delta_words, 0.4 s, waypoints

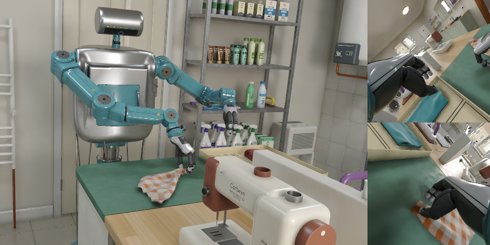R 45 534 1543, 0 100 0, 65 0 -76, 31, tips 15 24 124, 21 70 125, 4 70 126. L 228 382 1623, 5 91 -42, -12 42 90, 30, tips 15 -24 124, 21 -69 125, 4 -70 125. Base. Camera 1417, 2 21 98, 100 -7 0

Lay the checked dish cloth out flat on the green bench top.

R left 12 up 50 near 3 tipnear 1 tipright 1t500500500i500500500m500500500 L left 2 down 1 near 2 tipaway 2 ccw 1 open 1t500500500i500500500m500500500 B500500500
